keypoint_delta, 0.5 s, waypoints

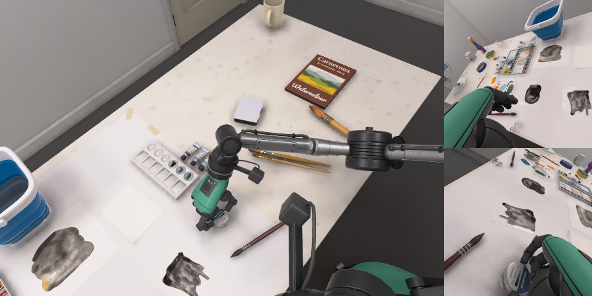R -65 723 278, 17 98 -12, -73 5 -68, 27, tips 16 19 107, 17 76 107, 6 45 64, -10 42 57, -21 41 52. L -35 442 22, 0 100 0, 100 0 4, 96, tips 15 12 123, 21 -106 124, 4 -106 125, -13 -107 122, -28 -104 102. Camera 737, -7 82 56, 100 9 0

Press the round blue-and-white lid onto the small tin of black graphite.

R522502488454507510475502530t500504499i500496499m500500500r500500500l501499501 L500500500
